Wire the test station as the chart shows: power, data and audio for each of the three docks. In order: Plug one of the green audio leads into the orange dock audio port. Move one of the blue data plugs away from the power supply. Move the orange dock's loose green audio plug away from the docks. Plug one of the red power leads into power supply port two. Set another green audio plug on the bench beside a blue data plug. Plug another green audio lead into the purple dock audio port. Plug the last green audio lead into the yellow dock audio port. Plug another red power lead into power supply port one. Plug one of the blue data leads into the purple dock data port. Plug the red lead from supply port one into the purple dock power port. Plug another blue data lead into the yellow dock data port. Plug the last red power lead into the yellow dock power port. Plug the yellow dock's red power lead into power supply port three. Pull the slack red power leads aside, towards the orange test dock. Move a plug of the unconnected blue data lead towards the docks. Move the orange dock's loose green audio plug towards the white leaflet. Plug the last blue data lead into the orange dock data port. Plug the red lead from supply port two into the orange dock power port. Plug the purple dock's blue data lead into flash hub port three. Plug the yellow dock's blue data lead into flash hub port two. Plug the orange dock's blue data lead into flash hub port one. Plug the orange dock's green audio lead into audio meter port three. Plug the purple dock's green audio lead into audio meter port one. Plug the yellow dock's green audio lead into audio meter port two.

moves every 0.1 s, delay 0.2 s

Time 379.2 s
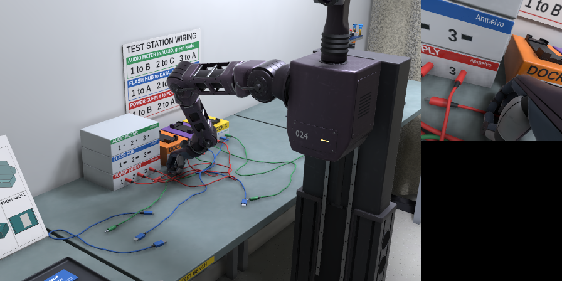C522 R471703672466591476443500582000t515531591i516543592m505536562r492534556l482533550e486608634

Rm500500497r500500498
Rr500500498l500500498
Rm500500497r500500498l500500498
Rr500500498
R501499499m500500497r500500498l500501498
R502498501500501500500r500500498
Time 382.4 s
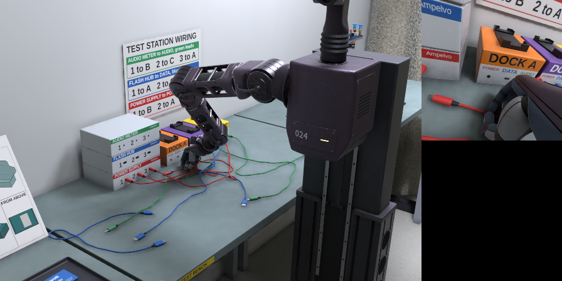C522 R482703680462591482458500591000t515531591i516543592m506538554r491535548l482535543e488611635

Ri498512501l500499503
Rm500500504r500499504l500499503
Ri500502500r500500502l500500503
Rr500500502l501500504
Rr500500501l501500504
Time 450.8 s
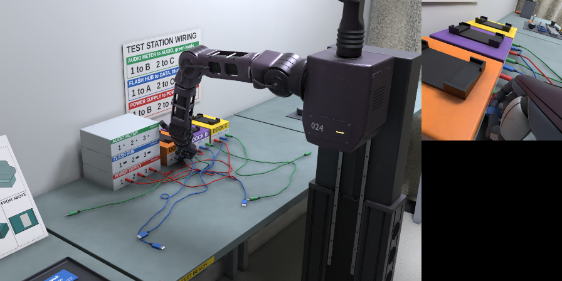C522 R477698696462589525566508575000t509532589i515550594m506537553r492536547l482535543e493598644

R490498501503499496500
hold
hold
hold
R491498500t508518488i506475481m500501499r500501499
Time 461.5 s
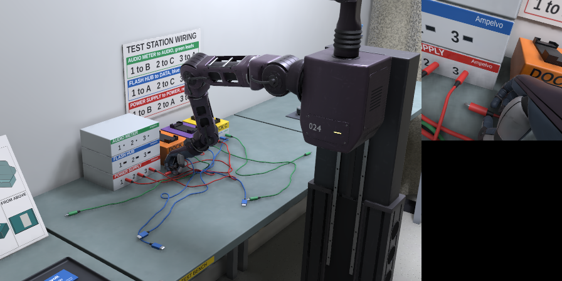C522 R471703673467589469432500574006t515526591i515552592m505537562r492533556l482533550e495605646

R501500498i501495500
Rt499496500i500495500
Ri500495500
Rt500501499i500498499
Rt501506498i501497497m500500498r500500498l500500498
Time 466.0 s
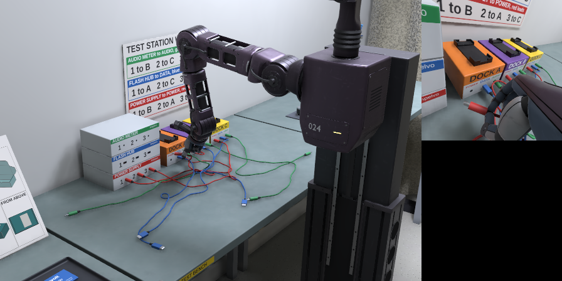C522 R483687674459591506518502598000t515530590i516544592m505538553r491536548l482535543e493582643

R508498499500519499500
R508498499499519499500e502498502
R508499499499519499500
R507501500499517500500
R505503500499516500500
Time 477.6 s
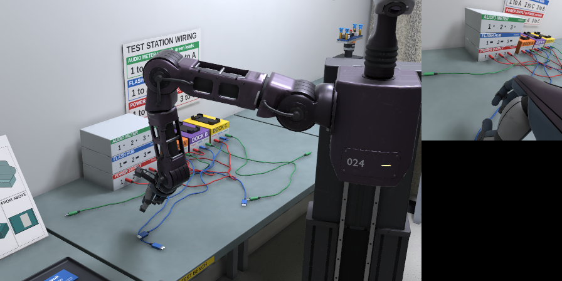C522 R458683577450587498500503600014t514521590i514558592m505536562r491534555l482532550e479581549

R504500498500481499500
R503500499500481500500
R503501499501481500500
R504501498501481499500
R503501498501482499500
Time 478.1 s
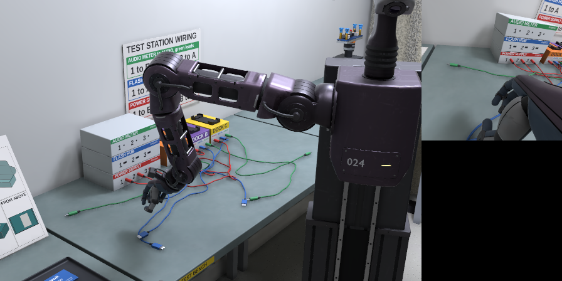C522 R459684576455587482467502594014t514521590i514558592m505536562r491534555l482532550e479583549

R503500498501482500500
R503500498501481500500
R503501498501481499500
R503503498501482499500
R503505498501484500500
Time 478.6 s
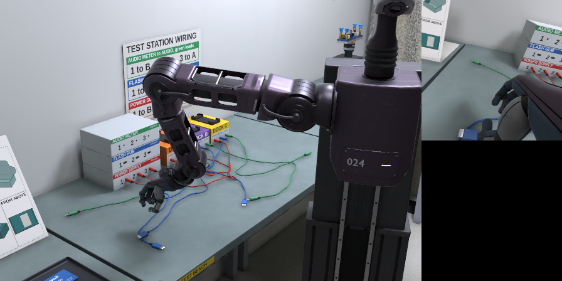C522 R461685575464588470438501578014t514521590i514558592m505536562r491534555l482532550e479586550

R503510498501487500500
R502514499501490500500
R501517499500493500500
R501517499500496500500
R501514499
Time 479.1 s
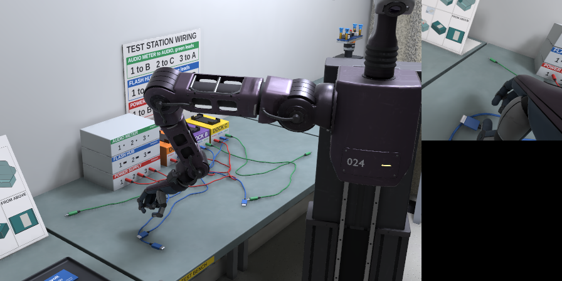C522 R462690574473589464421500561014t514521590i514558592m505536562r491534555l482532550e478592551

R501509499
R501504499
R501501499
hold
hold
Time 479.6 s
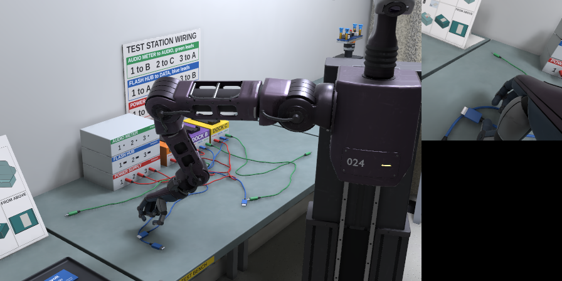C522 R462695574473589463419500559014t514521590i514558592m505536562r491534555l482532550e479599553

hold
R499502497
R496505494
R493510492
R492513492
R494514494
R497512496
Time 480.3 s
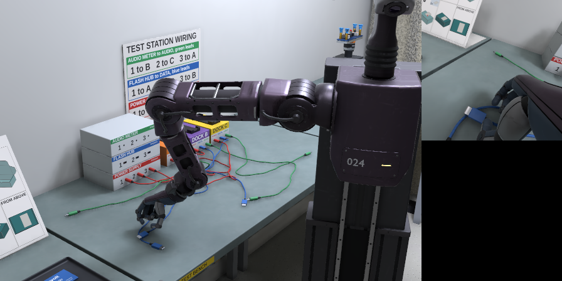C522 R460698572473589463419500559014t514521590i514558592m505536562r491534555l482532550e479600553

R500509497
R501506498
hold
hold
Ri499500501
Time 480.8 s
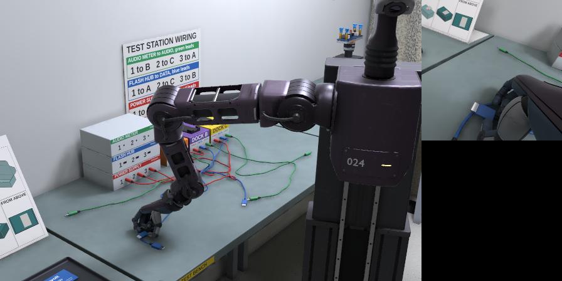C522 R458703571473589463419500559014t514521590i515558591m505536562r491534555l482532550e480604553

hold
hold
R501502499t500505500i500496501
R501501499
hold
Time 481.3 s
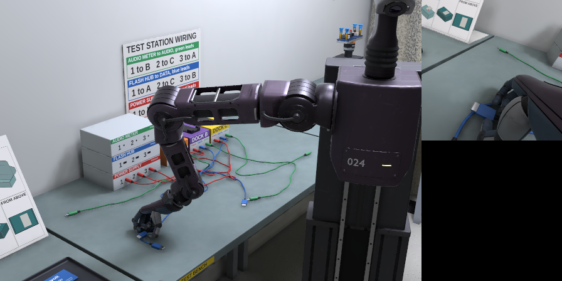C522 R458703571473589464419499559014t514521590i514558590m505536562r491534555l482532550e480604553

R502501498i499501501
hold
R503500498t500501500i500502500
R502500498t500499499i500497499
Rt500498500i500498500
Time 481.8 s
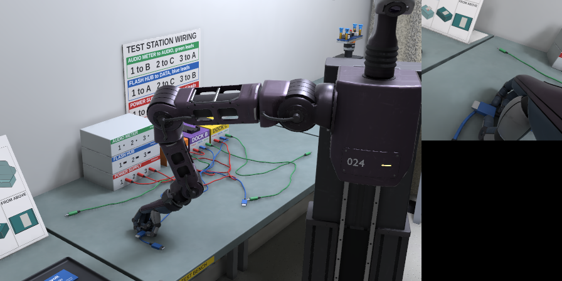C522 R458703571473589464419500559008t514526590i514557591m505536562r491534555l482532550e480604553

Rt500502500i500496500
Ri500496501
Ri500495500
Ri500501500
Ri500501499
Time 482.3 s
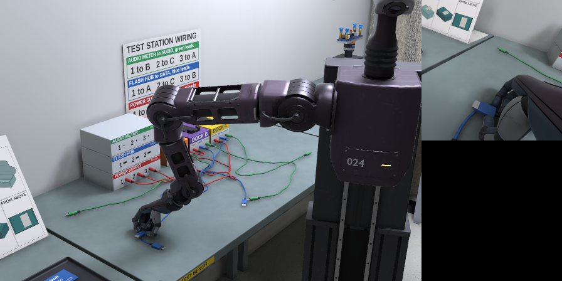C522 R458702571473589463419500559007t514527590i514557592m505536562r491534555l482532550e479604553

Rt500497500i500498499
Rt500499499i501495499m500500499r500500499l500501499
R501500499t500502500i500495500m500501500r501500500l500501500
Ri500501500m500500501
R502500498i500501500m500500501r500500501
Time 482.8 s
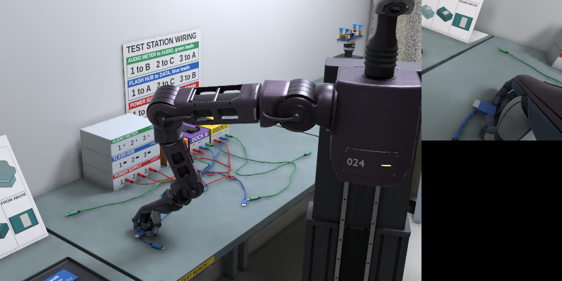C522 R458702571473589463419500559008t514527590i514557591m505536562r491534555l482533550e479604553

hold
hold
hold
Rt500498499i500497499m500500499r500500499
Rt500498500i500498500
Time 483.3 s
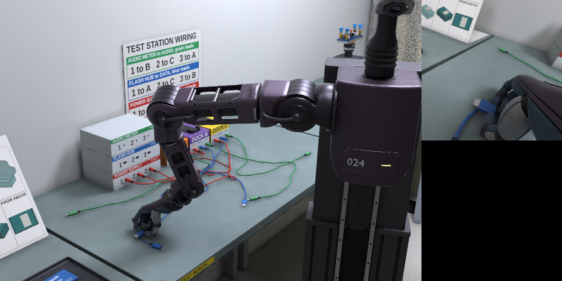C522 R458702571473589463419500559005t515530590i514558591m505537563r492534556l482533550e479604553

Rt500501500i500495500r500500499
Rt500501501r500500501
Ri500497500r500500501
Rt500501500i500500499
hold
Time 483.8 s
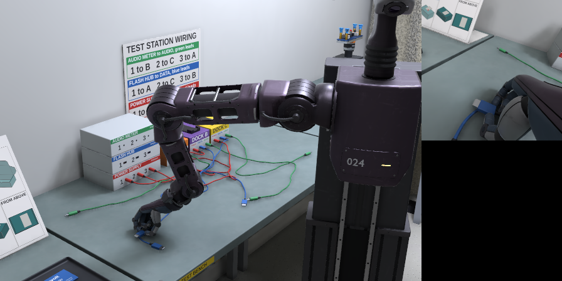C522 R458702571473589463419500559005t515529590i514557592m505537562r492534555l482533550e479604553

hold
Rt500501500
Ri500500501
Rt500501500
hold
hold
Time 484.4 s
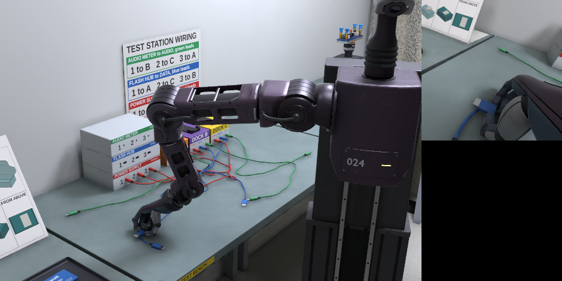C522 R458702571473589463419500559005t515530590i514558591m505537562r492534556l482533550e479604553

Rt500498499i500497499r500500499
Rt500501498i500495498m500500498r500500498l501500498
Ri501494498m500500497r500500497
hold
Rm500500497r500500498l500500498
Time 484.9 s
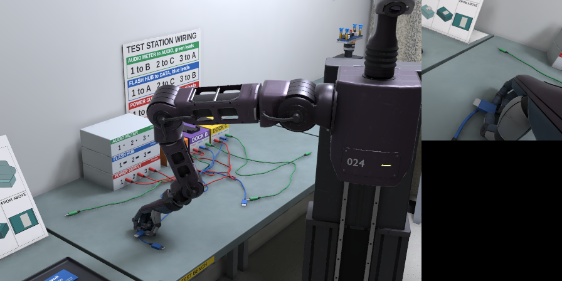C522 R458702571473589463419500559005t515530590i514558591m505537561r492534555l482533550e479604553

Rr500500498l500500498
Rm500500497r500500498
Rr500500498l500500498
R501498499t501505498i501494498m500500497r500500498
R501496499t501506498i501493498r500500498l500501498
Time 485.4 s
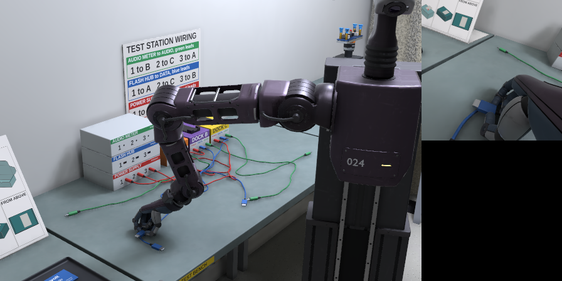C522 R458703571473589463419500559003t515530589i515556591m505537557r492533552l482534547e479604553

R500491499i501493497m500500498r500501498
R500484499m500501498l500501498
R500477499t501507497i501493497r500501499
R501472499r500501499
R501472499
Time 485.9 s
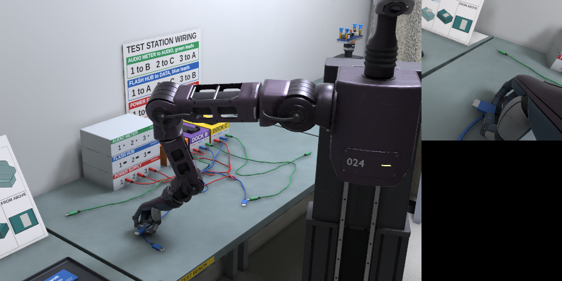C522 R458700571473589463419500559003t515530590i515555591m505537554r492534549l482534544e479600553

R501478499
R501487499
Rr499501499
hold
hold
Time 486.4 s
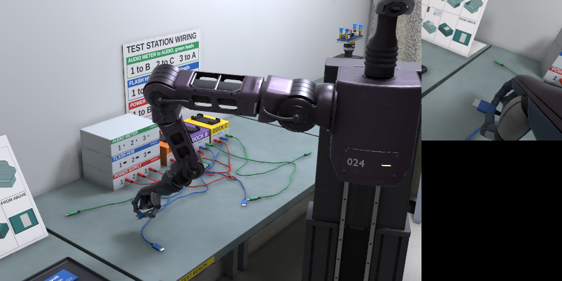C522 R459688571473589463419500559003t515530590i515555591m505538553r492535548l482535543e478590551

R501499499
hold
R501502499
R500505499
R500510499
R501515499
R501518499
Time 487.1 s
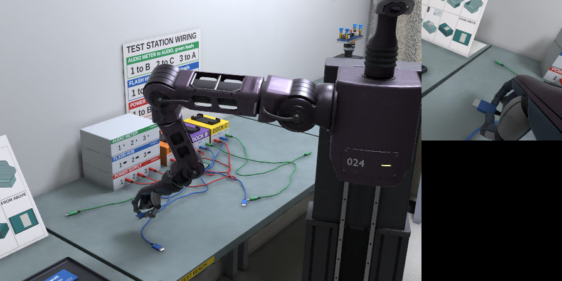C522 R458689571473589463419500559003t515530590i515555591m505538553r491536547l482535543e478591551

R501518499
R501518499
R501517499
R501513499
R501508500
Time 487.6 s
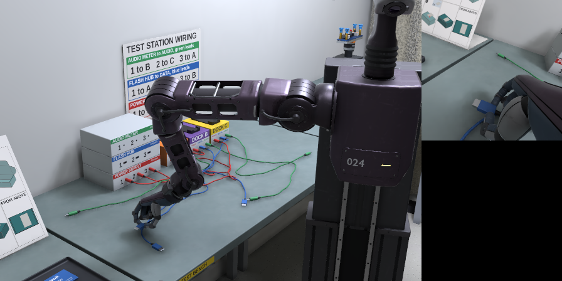C522 R458697571473589463419500559003t515530590i515555591m505538553r491536547l482535543e479599553

hold
hold
hold
R501498499t500504499i500496499
R501497499t499500500i500499500
R500496499t500498500i500502500
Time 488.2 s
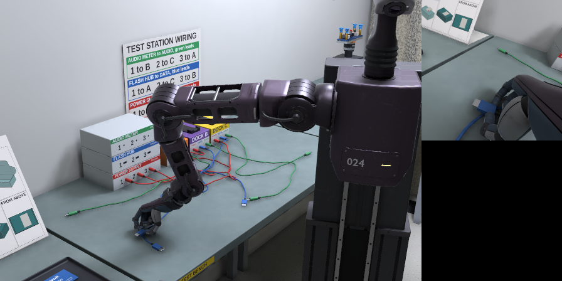C522 R458702571473589463419500559003t515530590i515555591m505538553r491536547l482535543e479603553

R500495499t500499500i500501500
R501496499t501498500i500502500
R501497499t501500500i500500499
R501497499t499487501i499512500m500499503r500499502l500499502
Rt498488502i499505500m500499506r500498505l500499503
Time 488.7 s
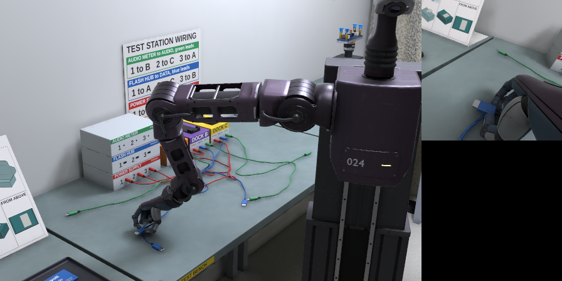C522 R458700571473589463419500559006t515529590i515557592m505538553r491536547l482535543e479601553

Rt498483503i499513504m500498506r500500504l501498503
R501499499t499487502i499507502m500500505r500500502l501499504
Rt499491501m500500504r500500502
Rl500500503
Rr500500502
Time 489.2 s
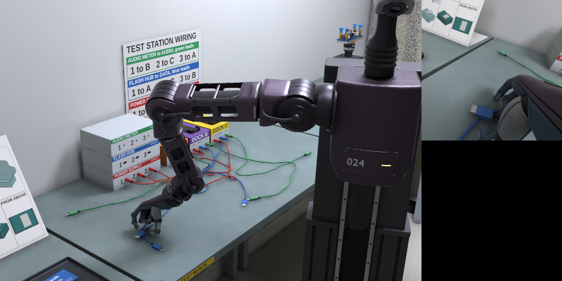C522 R458699571473589463419500559029t513511593i513570594m505536559r491535551l482533547e479601553

Rr500500502
Rm500500501
hold
Rr500500501
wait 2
R501496500
R502492502t500501499i500499498
R504485504t500503499i500498500
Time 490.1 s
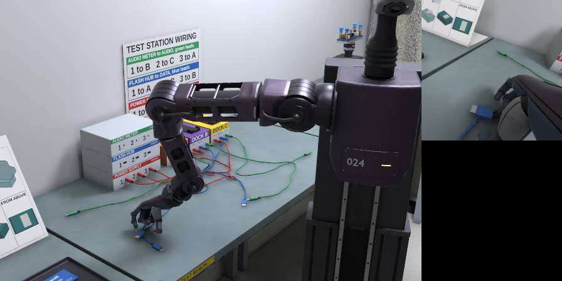C522 R458699571473589463419500559034t513507593i513571594m505536562r491534555l482533550e479601553

R506480505t500506499i500495500m500500498r500500499l501500499
R506478506t500505498i500496499m500501500r500499500l501500500
R506479506t501508498i501492498
R504483504t500499500i500501500
R503489502t501503500i501496500
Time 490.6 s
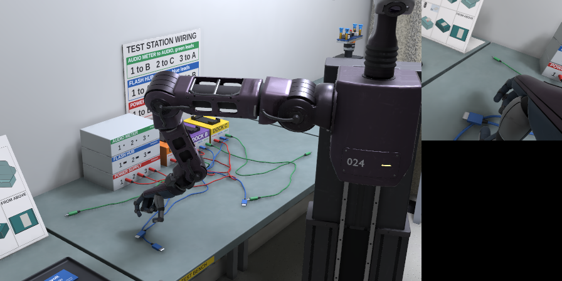C522 R460690574473589463419500559026t513513591i513566592m505537562r491534555l482533549e479595552

R502494501
hold
Rt500502499
Rt500499499i500498499
Rt500503499i501494498m500499498r500501499l500500499
R500501499500498501500t500499500i500498500m500499500r500501500l500500501
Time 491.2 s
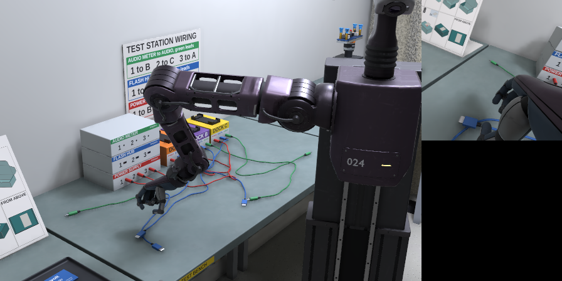C522 R461687575473589463419500559020t514517591i514561592m505537562r491533555l482533550e478591551

R499505499500496501500t500503499i500497499m500500499r500500499l500500499
R498510500500494500500t500500501i499500500m500500501r500500501l500500501
R497514500501491500500t500503499i500497499m500500499r500500499l500500499
R497514500501491500500t500500501i500500501m500500501r500500501l500500501
R497512499500492500500t500504499i500497499m500500499r500500499l500500499
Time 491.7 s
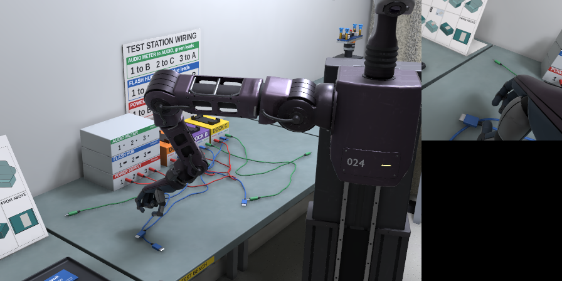C522 R461689575476589461416500554016t514519590i514557591m505536562r491534555l482533549e479594552

R499508499500495500500t501501501i500502501m500500501r500500501l500500501
hold
hold
hold
R498502497
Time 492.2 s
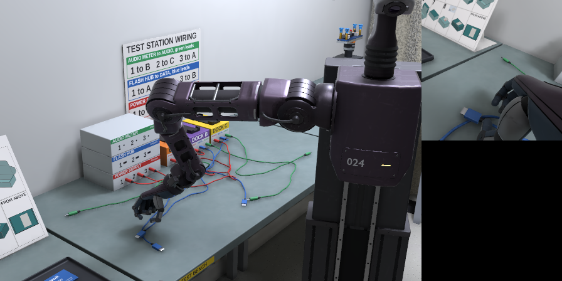C522 R460694575479589460411500545014t515521591i514558591m505536562r492534555l482533550e479599553

R496505494
R494510491
R494513489
R495513492
R498512495
R500509498
